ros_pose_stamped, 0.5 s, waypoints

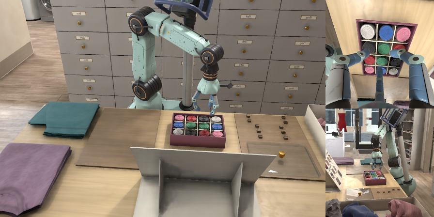R 218 307 136, -2 -1 -100, 91 -43 -2, 56, tips 0 -35 146, 31 18 146, -31 18 147. Base. Camera 1353 251 822, -85 -10 -52, -12 99 -1
pose: {position: {x: 0.2180, y: 0.3071, z: 0.1359}, orientation: {x: -0.844, y: -0.536, z: 0.012, w: 0.002}}
gripper: {position: 0.0556}
thumb: {thumb_x: 0.0000, thumb_y: -0.0354, thumb_z: 0.1465}
index: {index_x: 0.0312, index_y: 0.0179, index_z: 0.1462}
middle: {middle_x: -0.0312, middle_y: 0.0180, middle_z: 0.1467}
base: {forward: 0.0000, left: 0.0000, turn_left: 0.000}

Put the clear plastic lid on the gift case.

pose: {position: {x: 0.2302, y: 0.3018, z: 0.1386}, orientation: {x: -0.848, y: -0.531, z: 0.001, w: -0.001}}
gripper: {position: 0.0504}
thumb: {thumb_x: 0.0000, thumb_y: -0.0328, thumb_z: 0.1470}
index: {index_x: 0.0290, index_y: 0.0169, index_z: 0.1468}
middle: {middle_x: -0.0286, middle_y: 0.0171, middle_z: 0.1470}
base: {forward: 0.0000, left: 0.0002, turn_left: 0.000}
